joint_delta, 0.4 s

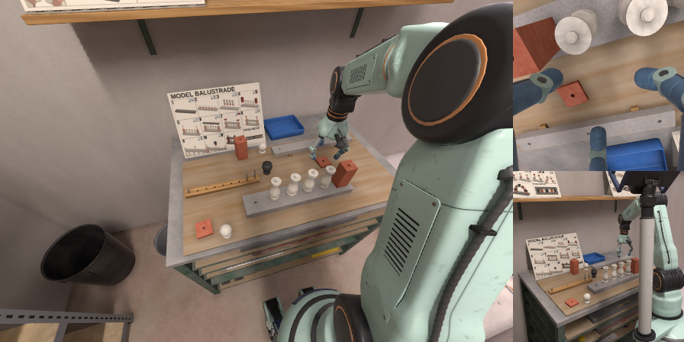R joints 19 14 98 0 59 -63, 449 -163 192, 1 -5 -100, 72 70 -3, 74, tips 0 -45 147, 39 22 147, -39 22 147. Torso joints 280. Base. Head -14 50. Camera 47 192 646, 62 -16 -77, -24 -97 0

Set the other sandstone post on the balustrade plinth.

R460509483506502706501t500500500i500500500m500500500 B500500500 E500500
